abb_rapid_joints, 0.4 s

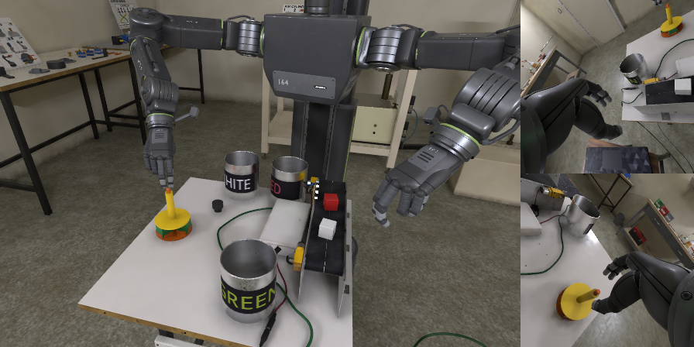R joints 102 50 -122 108 68 -32 34, 534 -161 816, 1 0 -100, 81 59 1, 48, tips 12 9 105, 20 70 106, 5 69 105, -9 34 55, -18 33 50. L joints 110 70 -115 93 112 -48 -26, 548 340 902, 0 0 -100, -77 64 0, 44, tips 13 -11 104, 20 -68 106, 5 -68 105, -8 -34 55, -19 -34 49. Torso joints 622. Base. Camera 1010 344 1196, -77 -42 -48, -48 87 2
T_ROB_R: MoveAbsJ [102.0,50.4,-122.1,107.8,68.1,-32.2,34.4], vmax, fine, tool0;
T_ROB_R: g_MoveTo 47.8;
T_ROB_R: Set_thumb [12.2,9.0,104.7];
T_ROB_R: Set_index [19.8,69.6,105.7];
T_ROB_R: Set_middle [5.4,69.1,105.4];
T_ROB_R: Set_ring [-8.7,33.9,55.2];
T_ROB_R: Set_little [-18.2,33.1,50.2];
T_ROB_L: MoveAbsJ [109.5,69.6,-115.4,92.5,111.7,-48.1,-25.7], vmax, fine, tool0;
T_ROB_L: g_MoveTo 44.3;
T_ROB_L: Set_thumb [12.6,-10.8,104.5];
T_ROB_L: Set_index [20.1,-67.9,105.5];
T_ROB_L: Set_middle [5.2,-67.6,105.4];
T_ROB_L: Set_ring [-8.5,-33.8,55.4];
T_ROB_L: Set_little [-18.6,-33.7,49.2];
Set_torso [621.6];
Set_base [0.0,0.0,0.0];

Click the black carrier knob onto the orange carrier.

T_ROB_R: MoveAbsJ [103.8,53.0,-124.3,111.9,84.7,-28.2,6.2], vmax, fine, tool0;
T_ROB_R: Set_thumb [12.2,9.1,104.8];
T_ROB_R: Set_index [19.7,69.8,105.7];
T_ROB_R: Set_middle [5.4,69.0,105.4];
T_ROB_R: Set_little [-18.0,33.2,50.2];
T_ROB_L: g_MoveTo 44.5;
T_ROB_L: Set_thumb [12.7,-10.3,104.4];
T_ROB_L: Set_index [20.0,-68.1,105.5];
T_ROB_L: Set_ring [-8.5,-34.1,55.0];
T_ROB_L: Set_little [-18.3,-33.6,49.0];
